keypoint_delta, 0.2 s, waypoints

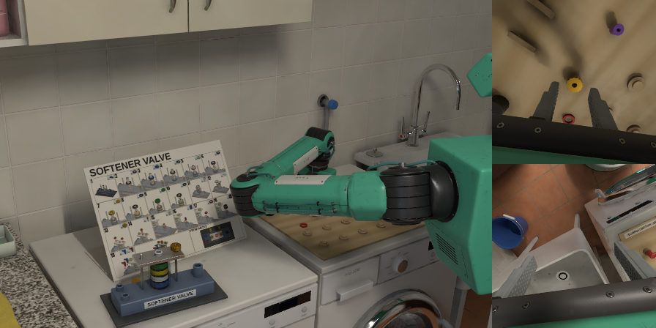R 820 653 1759, 0 100 0, -97 0 -26, 110. L 230 815 1754, 0 100 1, 85 0 -53, 42. Base. Camera 869, 1 37 93, 100 -2 0

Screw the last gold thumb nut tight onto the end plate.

R500500500500500500500500500 L500520501501499499501500499 B500500500
